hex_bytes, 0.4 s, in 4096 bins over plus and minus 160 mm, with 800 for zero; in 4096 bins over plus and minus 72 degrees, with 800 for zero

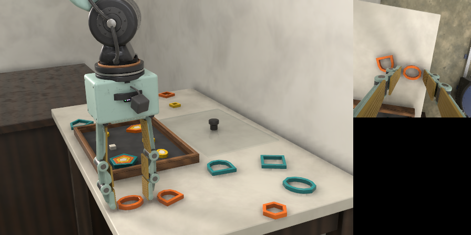R -110 427 792, 0 100 0, -91 0 -41, 65. Camera 459, -1 33 94, 100 3 0

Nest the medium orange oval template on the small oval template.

801800844800800800A22
